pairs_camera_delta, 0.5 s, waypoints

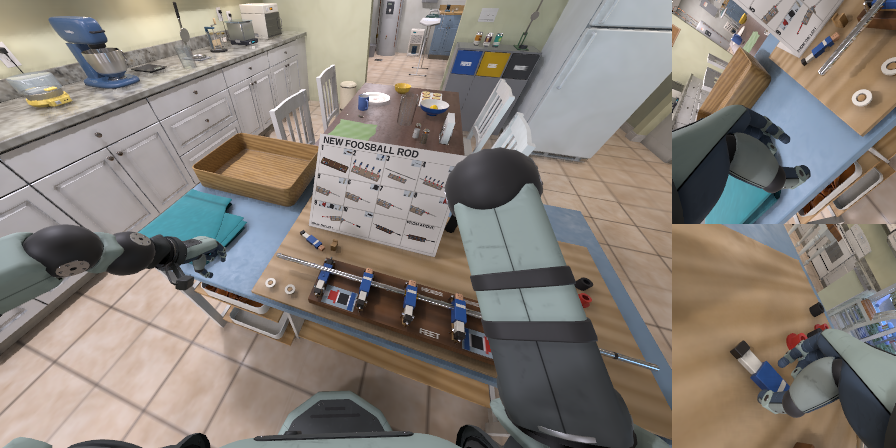R 456 160 611, -1 68 73, 100 -6 6, 21, tips 12 16 104, 12 63 105, 6 36 62, -8 34 55. L -295 104 552, 0 68 73, -33 69 -65, 21, tips 12 -16 104, 12 -63 105, 5 -37 63, -9 -34 55. Base. Camera 1412, 0 -68 -74

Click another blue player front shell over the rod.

R: position x=+0 y=+7 z=+7 rotation rx=-0.2 ry=+0.3 rz=-0.2 grip=-21 thumb thumb_x=+0 thumb_y=+7 thumb_z=+0 index index_x=+1 index_y=-11 index_z=-1 middle middle_x=+0 middle_y=+0 middle_z=-1 ring ring_x=+0 ring_y=+0 ring_z=+0 | L: position x=+0 y=+0 z=+0 grip=+1 thumb thumb_x=+0 thumb_y=+0 thumb_z=+0 index index_x=+0 index_y=+0 index_z=+0 middle middle_x=+0 middle_y=+0 middle_z=+0 ring ring_x=+0 ring_y=+0 ring_z=-1 | base forward=+0 left=+0 turn_left=+0.0
